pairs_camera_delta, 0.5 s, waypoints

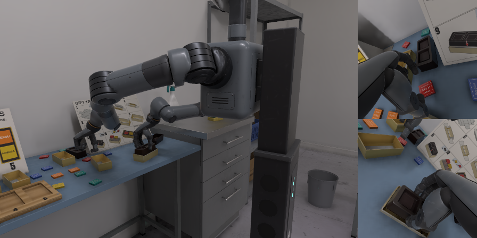R -169 134 1162, 9 98 17, -88 -1 47, 45, tips 16 14 124, 26 76 125, 6 76 124, -15 76 121. L -440 159 1143, 2 98 20, 97 3 -22, 27, tips 17 -16 108, 27 -76 109, 6 -44 75, -13 -40 67. Base. Camera 1229, -2 -98 -21

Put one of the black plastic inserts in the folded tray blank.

R: position x=+3 y=+8 z=+0 rotation rx=+2.0 ry=-0.8 rz=+3.7 grip=-15 thumb thumb_x=+1 thumb_y=+20 thumb_z=-4 index index_x=-1 index_y=-11 index_z=-2 middle middle_x=+0 middle_y=-6 middle_z=-1 ring ring_x=+0 ring_y=-2 ring_z=+0 | L: position x=+0 y=+0 z=+0 grip=+1 thumb thumb_x=+0 thumb_y=+0 thumb_z=+0 index index_x=+0 index_y=+0 index_z=+0 middle middle_x=+0 middle_y=+1 middle_z=-1 ring ring_x=+0 ring_y=+0 ring_z=+0 | base forward=+0 left=+0 turn_left=+0.0
